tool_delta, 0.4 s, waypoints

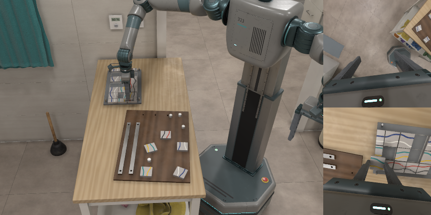R -199 1188 1519, 1 100 0, -1 0 100, 54. L 482 785 724, 0 100 0, -73 0 68, 128. Base. Camera 1262, 0 65 76, 100 0 0

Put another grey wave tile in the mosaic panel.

R540543516500501496492 L500500500500500500500 B500500500
